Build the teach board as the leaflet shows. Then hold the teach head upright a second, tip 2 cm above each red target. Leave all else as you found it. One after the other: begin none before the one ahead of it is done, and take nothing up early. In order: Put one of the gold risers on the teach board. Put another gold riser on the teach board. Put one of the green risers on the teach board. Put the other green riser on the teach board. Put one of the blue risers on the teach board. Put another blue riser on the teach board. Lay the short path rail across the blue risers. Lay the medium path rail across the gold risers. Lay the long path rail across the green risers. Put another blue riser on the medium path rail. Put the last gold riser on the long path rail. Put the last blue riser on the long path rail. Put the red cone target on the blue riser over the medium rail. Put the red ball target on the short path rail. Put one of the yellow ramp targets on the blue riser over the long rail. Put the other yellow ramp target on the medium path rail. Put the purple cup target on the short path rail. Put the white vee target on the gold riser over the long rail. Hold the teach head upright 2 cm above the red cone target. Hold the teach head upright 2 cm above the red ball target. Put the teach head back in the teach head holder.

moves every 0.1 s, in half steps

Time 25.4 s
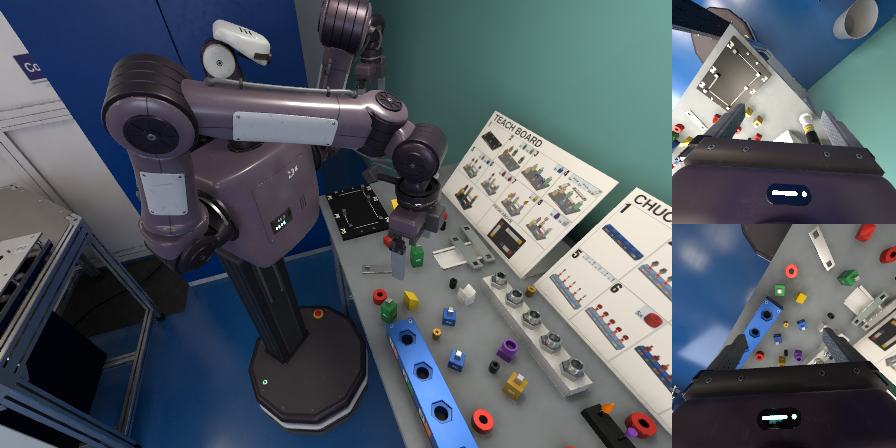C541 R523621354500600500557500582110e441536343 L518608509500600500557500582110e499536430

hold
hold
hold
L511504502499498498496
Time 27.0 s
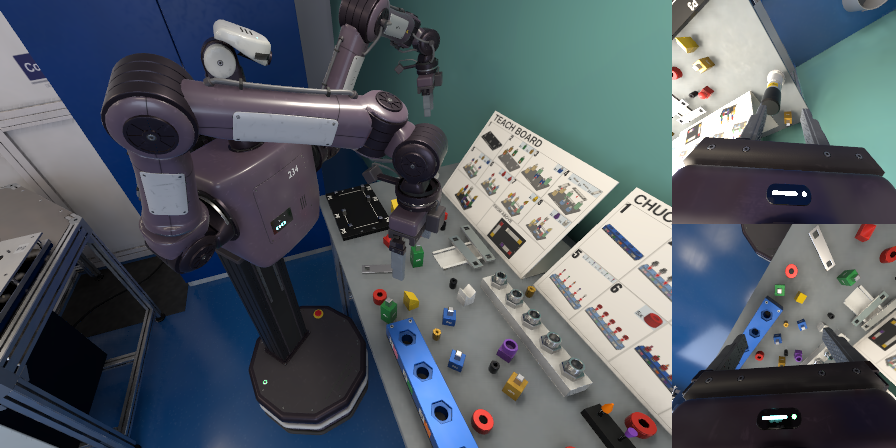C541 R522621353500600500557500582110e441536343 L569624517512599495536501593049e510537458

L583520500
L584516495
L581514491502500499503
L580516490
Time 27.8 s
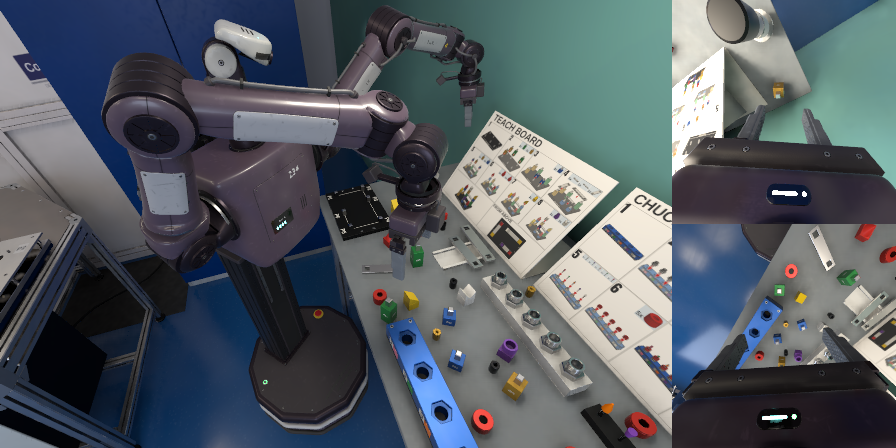C541 R523621353500600500557500582110e440536343 L602636514513599495535500594053e525550471

L522544489
L514548489
L510552490499500498505
L507552492
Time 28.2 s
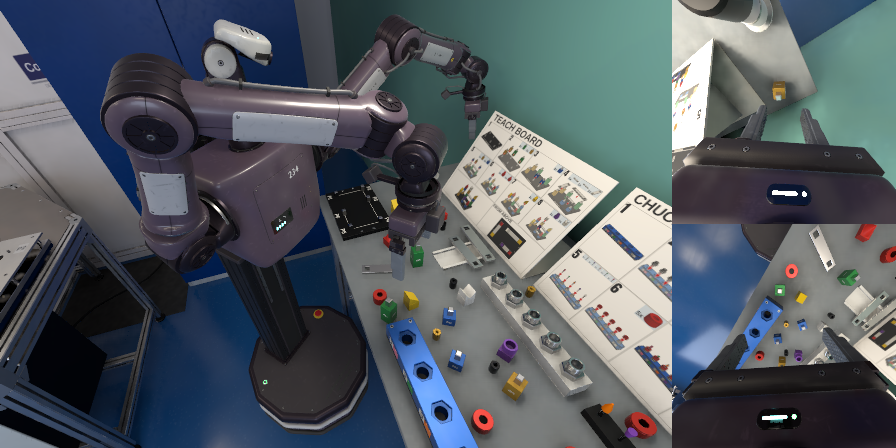C541 R522621353500600500557500582110e440536343 L605647511513599495535500594048e531555471

L507550492
L507548490
L509544488
L506532491
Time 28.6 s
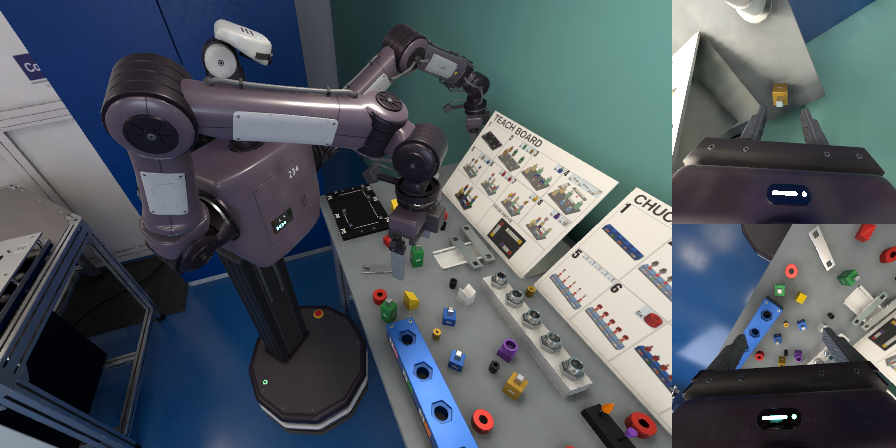C541 R522621353500600500557500582110e440536343 L608658509513599495535500594048e535560471

L500518497
L499504498
hold
hold
hold
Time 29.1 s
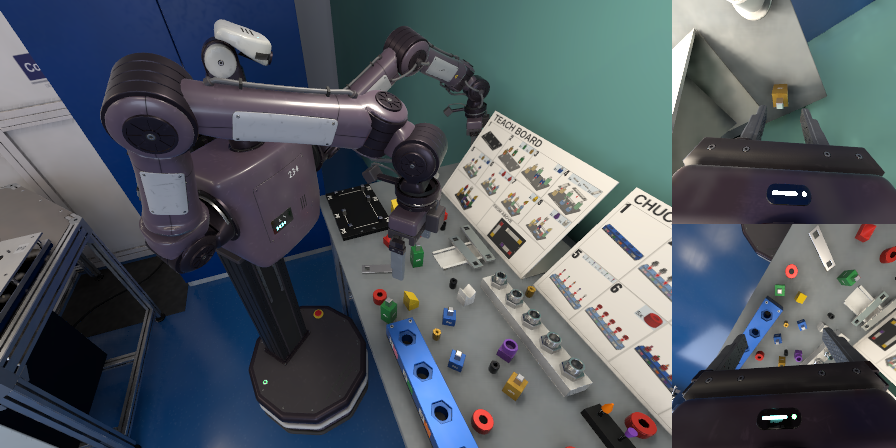C541 R522621353500600500557500582110e440536343 L608660509513599495535500594048e536562471

hold
hold
L494496499
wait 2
L496496498
hold
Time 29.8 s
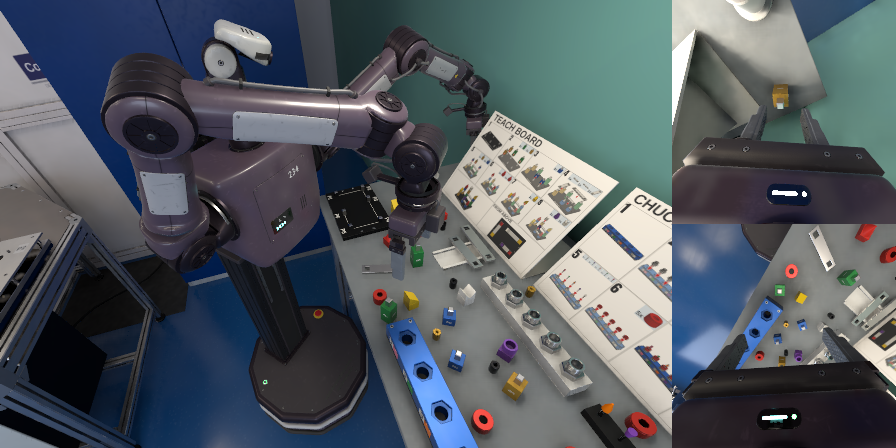C541 R522621353500600500557500582110e440536343 L608659509513599495535500594048e536561471

hold
L496504498
L498512497500498500500
L500522493
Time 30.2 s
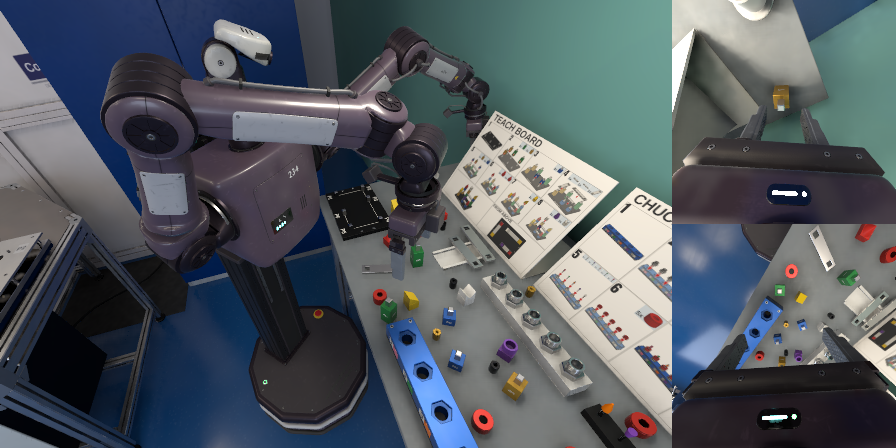C541 R522621353500600500557500582110e440536343 L608662509513599495534500594048e536562471

L503528490
L503532490
L501534494
L498534497
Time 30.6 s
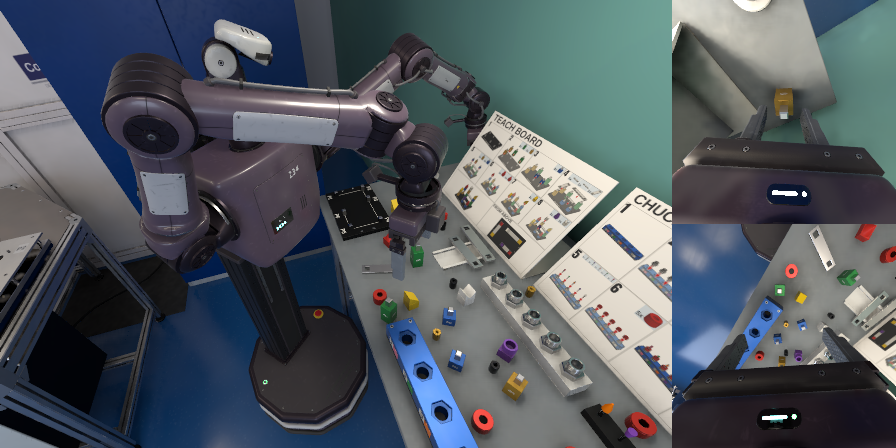C541 R522621353500600500557500582110e440536343 L609670507513599495534500594048e539566471

L496536498
L496534498
L499528498502498499500
L499520498
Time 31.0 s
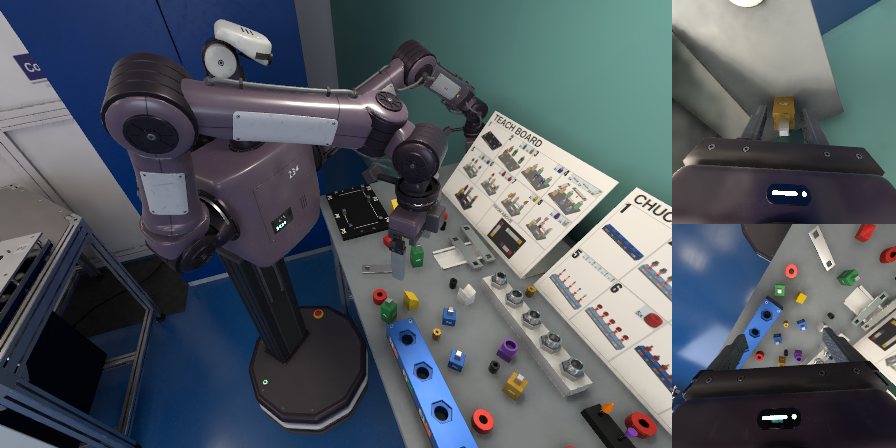C541 R522621353500600500557500582110e440536343 L609677507513599496534500594048e541570471

L497512500
L496504501
L497500500
L496498498500500500460
L497498500500500500460
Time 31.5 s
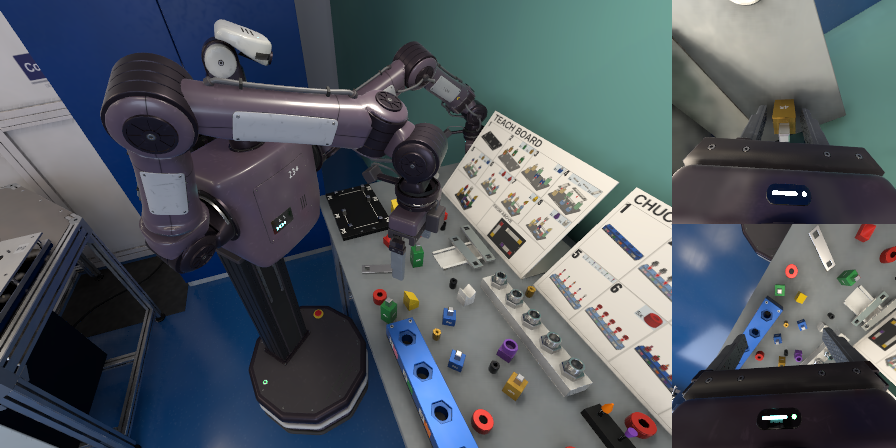C541 R522621353500600500557500582110e440536343 L609679507513599496533500594048e541571471

L497496500500500500460
hold
hold
L497498500500500500467
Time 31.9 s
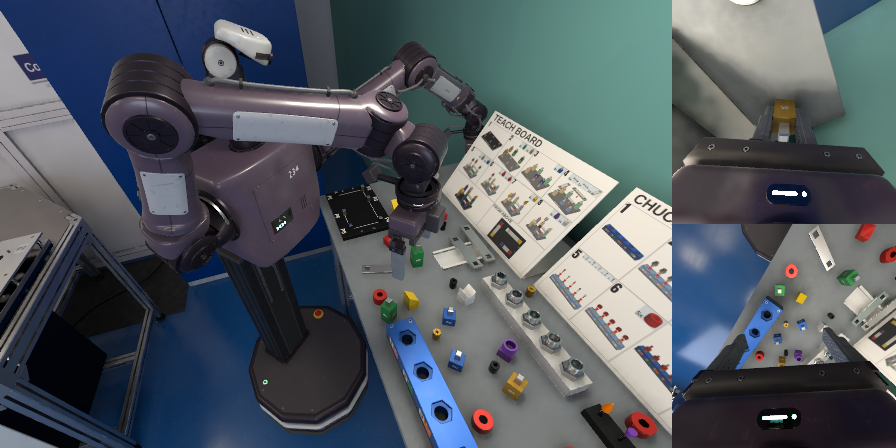C541 R522621353500600500557500582110e440536343 L609678507513599496533500594028e541571472

hold
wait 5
L497490500
L496478501
L494462502
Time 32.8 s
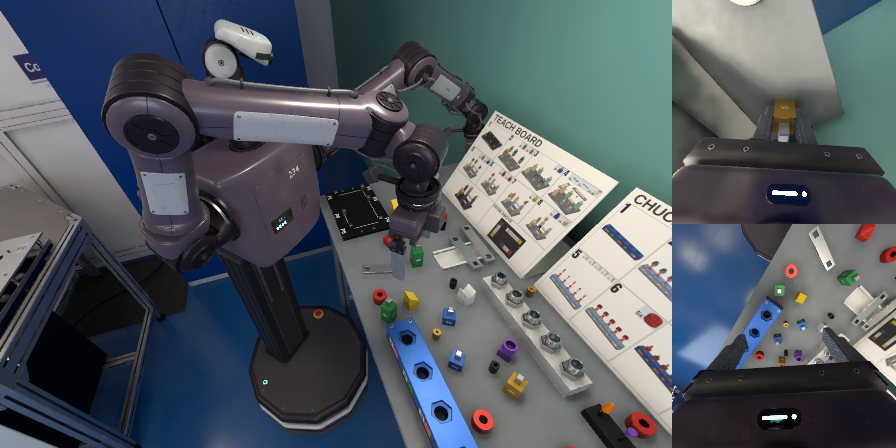C541 R523621353500600500557500582110e440536343 L609677507513599496533500594027e541570471

L494448502499502498500
L494444502
L495446504
L495446504
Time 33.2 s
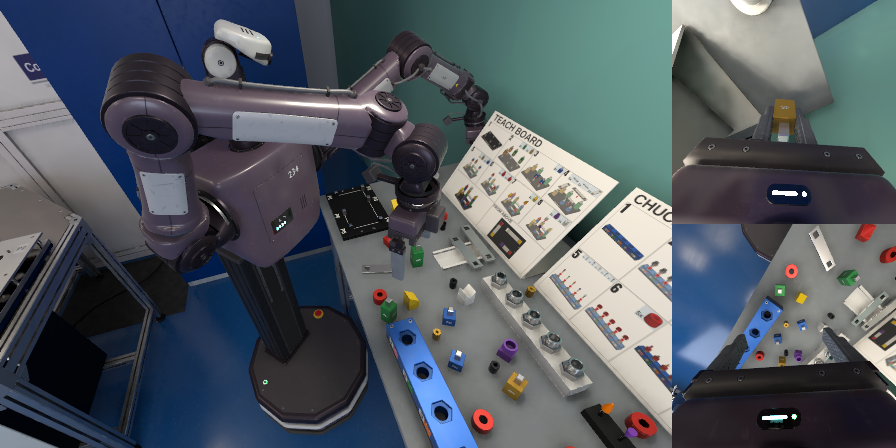C541 R522621353500600500557500582110e440536343 L609666508513599495534500594027e537564471

L494448505
L489448506
L486444505
L483440508
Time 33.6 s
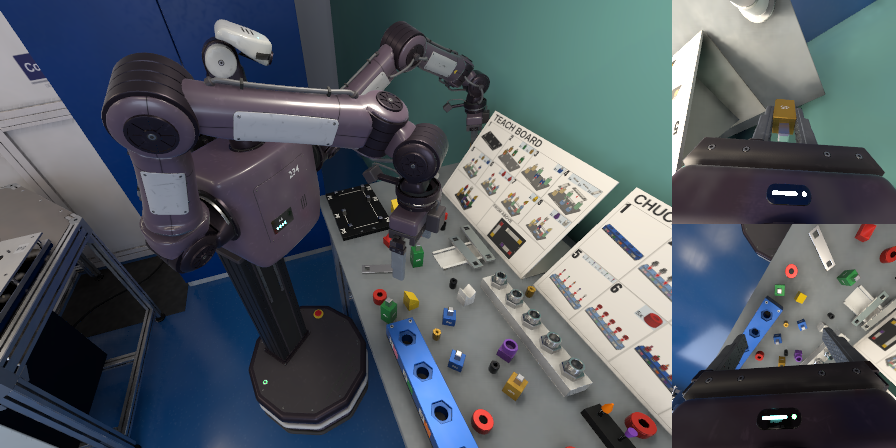C541 R523621353500600500557500582110e440536343 L607654509513599495534500594027e533558471

L482434509
L478428511
L476422515
L476420515
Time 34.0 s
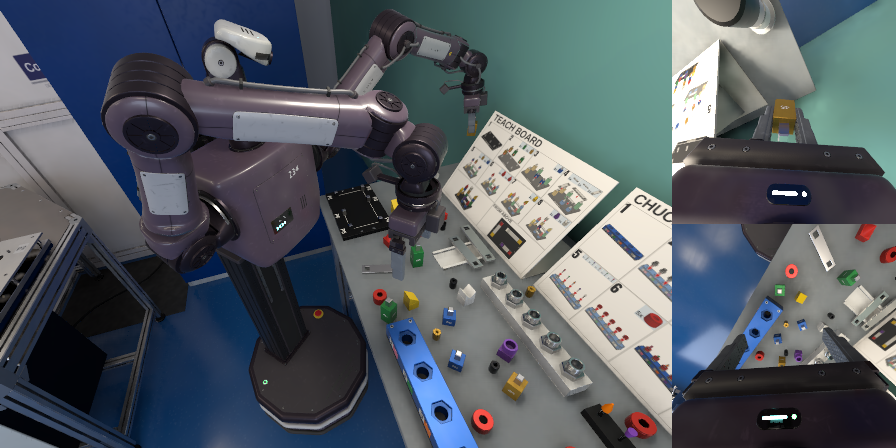C541 R522621353500600500557500582110e440536343 L603639512513599495534500594027e526551471

L478424511
L483444508
L489466506
L494484502
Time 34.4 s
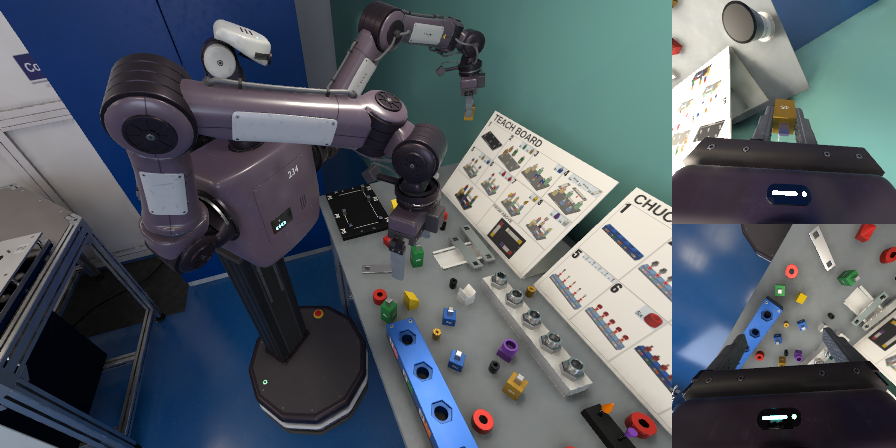C541 R522621353500600500557500582110e440536343 L600627514513599495534500594027e521547472

hold
hold
hold
hold
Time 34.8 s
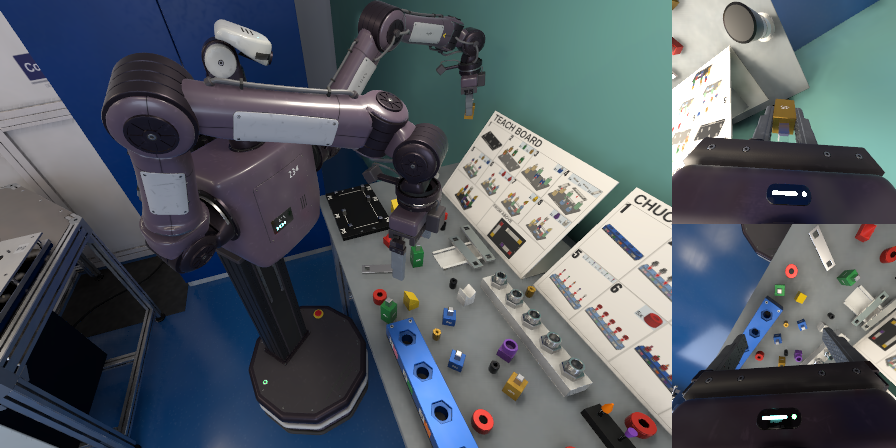C541 R522621353500600500557500582110e440536343 L600626514513599495534500594027e521547472

B495496496
B486489490
B476482483
B467476477
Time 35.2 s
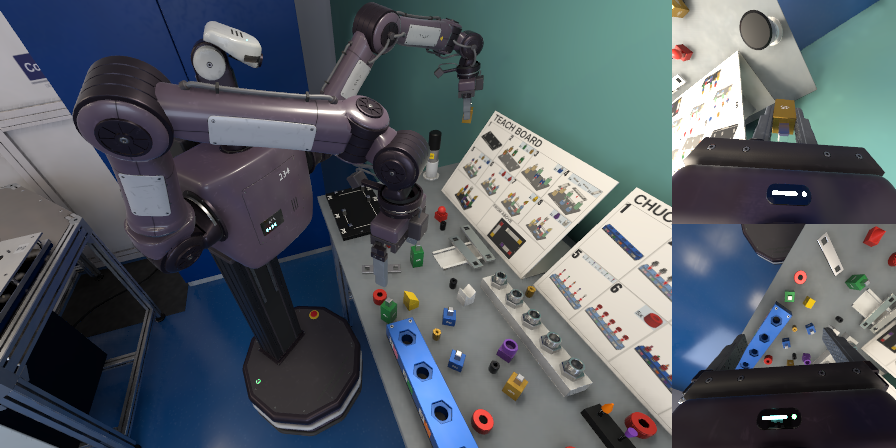C541 R512621350499600500560500580110e431536342 L595627507513599494538500593027e515546469

B459470472
B454466468
B451464466
B449464464
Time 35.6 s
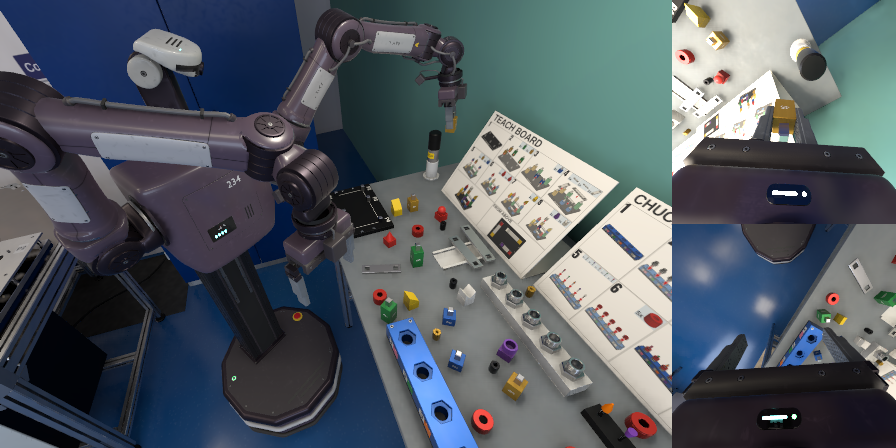C541 R478621342500600500568500574110e399536342 L576626490512599493547500588027e495546461

B449464464
B452466466
B457469470
B463473474
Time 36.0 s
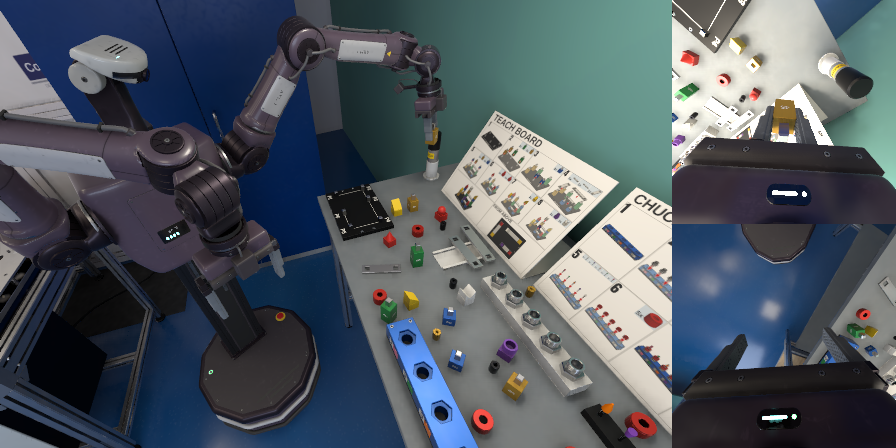C541 R444621337500600500575500567110e366536346 L558626475512599492555500583027e474547454

B471479480
B481486486
B491493493
hold
